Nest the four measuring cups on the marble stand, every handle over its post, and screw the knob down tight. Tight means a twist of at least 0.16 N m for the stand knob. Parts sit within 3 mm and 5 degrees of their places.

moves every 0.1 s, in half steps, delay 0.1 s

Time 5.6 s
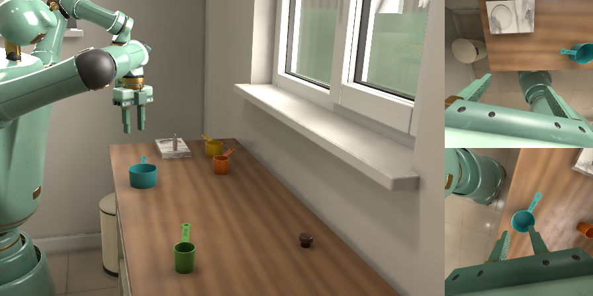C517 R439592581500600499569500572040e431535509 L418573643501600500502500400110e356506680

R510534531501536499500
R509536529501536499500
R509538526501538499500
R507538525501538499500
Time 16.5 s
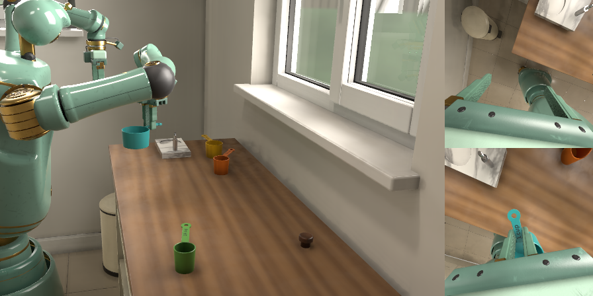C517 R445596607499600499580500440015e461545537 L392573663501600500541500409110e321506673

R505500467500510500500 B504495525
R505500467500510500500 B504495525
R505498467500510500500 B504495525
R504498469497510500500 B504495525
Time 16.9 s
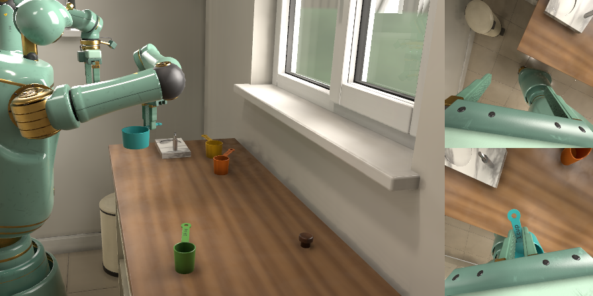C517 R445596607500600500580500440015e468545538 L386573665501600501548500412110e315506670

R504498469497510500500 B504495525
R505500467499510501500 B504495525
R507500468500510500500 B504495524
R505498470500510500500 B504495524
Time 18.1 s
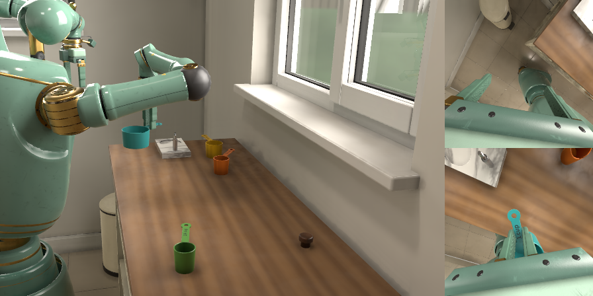C517 R445596607499600499580500440015e484547546 L369573670501600501565500424110e298506660

R504498471500508500500 B503496520
R504498474500508500500 B503496519
R504500477500508500500 B503496519
R504498477500506500500 B503496518
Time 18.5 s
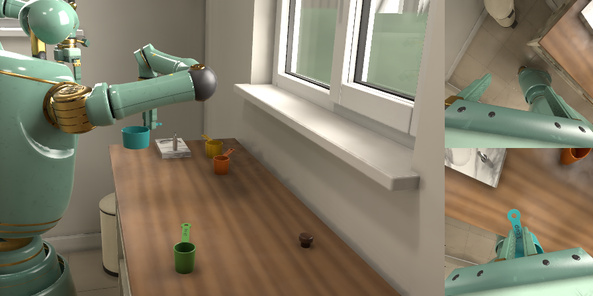C517 R445596607499600500580500440015e488548549 L364573670501600501569500428110e294506656

R503498479500506500500 B503497517
R503498479499506501500 B502497516
R502500480497506500500 B502497516
R503500479499506499500 B502497515
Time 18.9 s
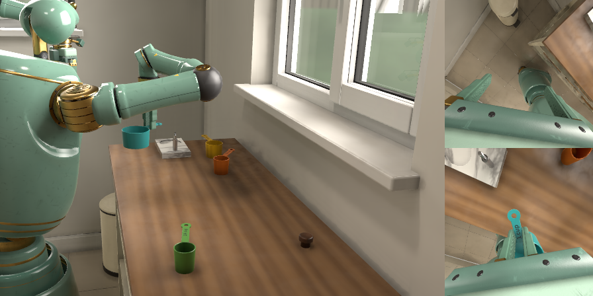C517 R445596607499600499580500440015e491548551 L359573671501600501574500432110e290506652

R503500481500506500500 B502497514
R503498484500506500500 B502497513
R503498484500504500500 B502498512
R502498486500504500500 B502498511
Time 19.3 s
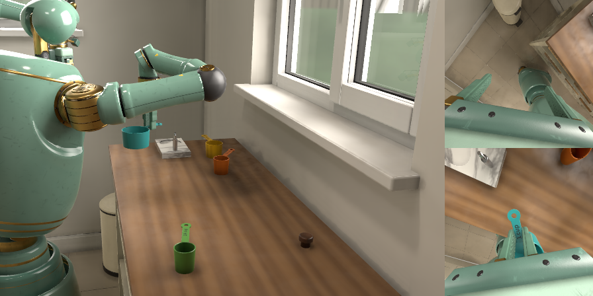C517 R446596607500600499580500440015e494549554 L356573670501600501576500435110e288506649

R501498487500504500500 B502498510
R502500486500504500500 B502498509
R502500489500504500500 B501498508
R501498490 B501498508
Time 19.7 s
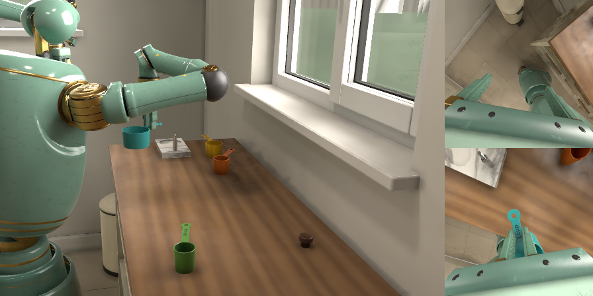C517 R446596607500600500580500440015e496549555 L354573671501600501578500438110e286506647

R500498492500502500500 B501499507
R501500493500502500500 B501499505
B501499504
R501498496
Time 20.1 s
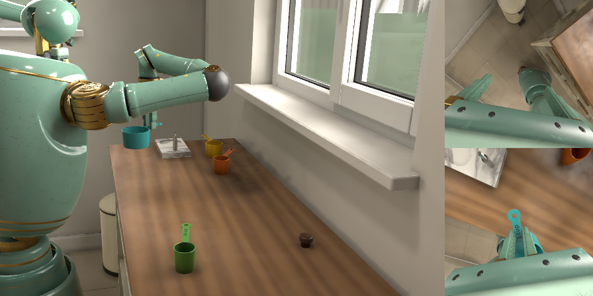C517 R446596607500600500580500440015e497549557 L352573671501600501579500439110e285506646

R500498497500502500500 B500500502
hold
hold
hold
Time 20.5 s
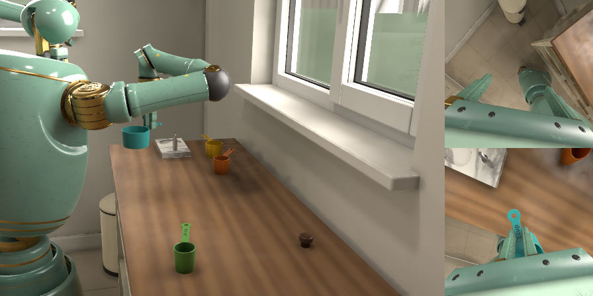C517 R445596607500600500580500440015e497549557 L351573670501600501580500440110e284506645

R500498500500502500500
R500498503500506500500
R502498510500512500500
R502500515500518500500
R504498520500524500500
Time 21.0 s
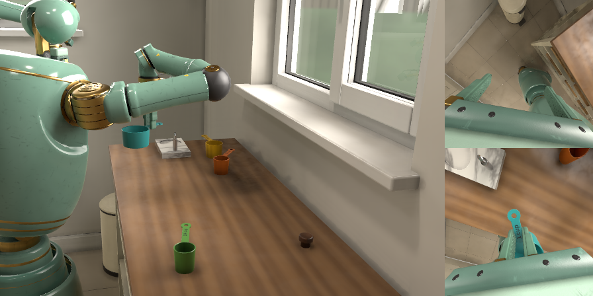C517 R446596608500600500577500436015e497549558 L351573670501600501580500440110e284506646

R504498522500530500500
R506498524500534500500
R507498528500536500500
R507496528501536499500
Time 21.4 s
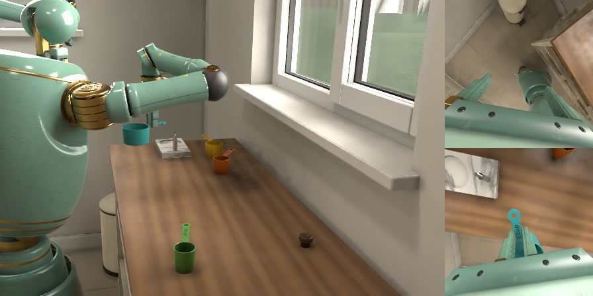C517 R447596613499600499561500421015e496550561 L351573670501600501580500440110e284506645

R507498528501536499500
R507498528500536500500
R507498528500536500500
R507498528500536500500
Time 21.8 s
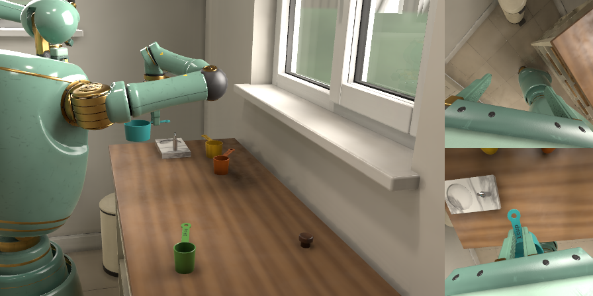C517 R448596620499600499537500407015e495551565 L351573670501600501580500440110e284506645

R507500528500536500500
R507500528500536500500
R509498529501536499500
R507498528503536500500
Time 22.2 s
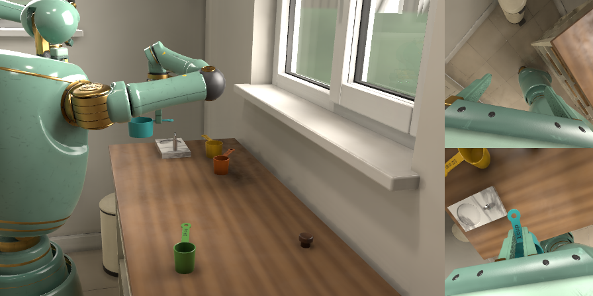C517 R450596626499600499513499401015e493552569 L351573670501600501580500440110e284506645

R507500528501536501500
R507500531500536500500
R506500529500536500500
R507500528501538499500
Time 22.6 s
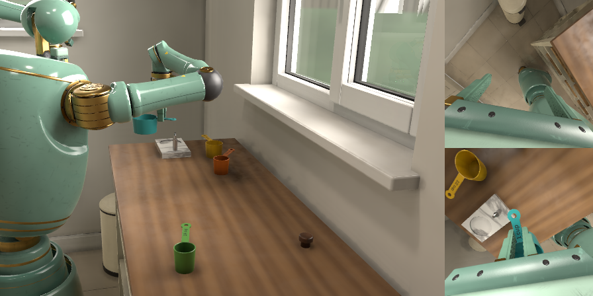C517 R452596633499600500482500402015e491553574 L352573670500600501580500440110e284506645

R507500528501536499500
R507502528500536500500
R507502528500536500500
R509502526500536500500
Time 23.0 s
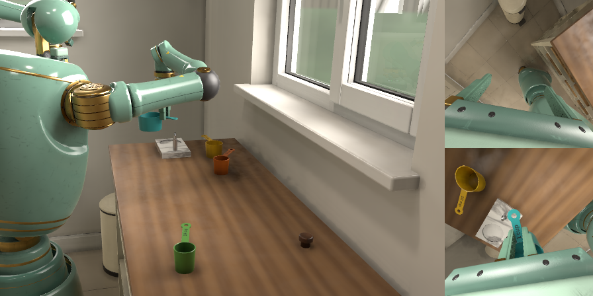C517 R454596640499600500455500411015e489554578 L351573670501600501580500440110e284506645

R509504526501536501500
R509506526503536500500
R507506528501536499500
R507506528500536500500
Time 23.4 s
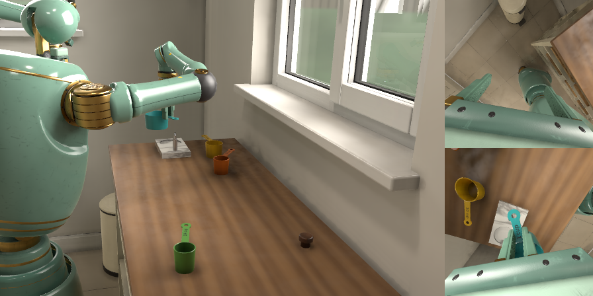C517 R455597645499600500435499424015e487555582 L351573670501600501580500440110e284506645

R507510525500536500500
R510514522501536499500
R508516521501536499500
R505518518500536500500
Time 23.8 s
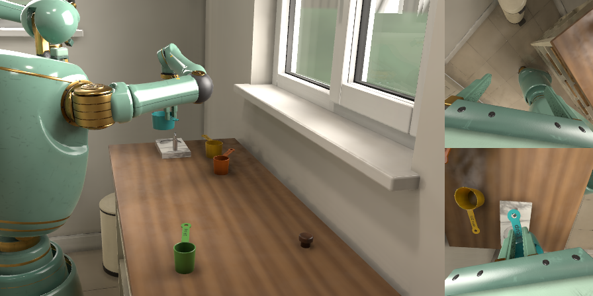C517 R458600652500600500415500448015e484558586 L351573670501600501580500440110e284506645

R504522514500536500500
R503524508501524501500
R503524505501512501500
R501520501
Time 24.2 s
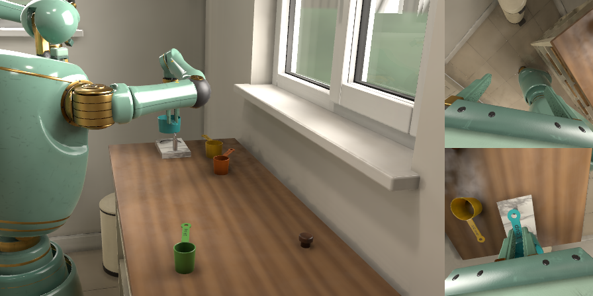C517 R459605655499600500405500470015e483562588 L351573671501600501580500440110e284506645

R500516500
R500510500501500499500
R501506499
hold
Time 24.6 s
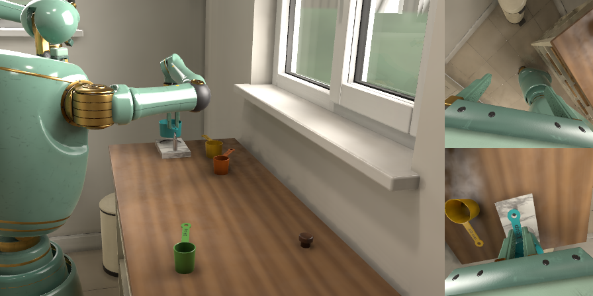C517 R459609656499600501404500472015e483564588 L351573670501600501580500440110e284506645

hold
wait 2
R499502501
R499504501
R500506500
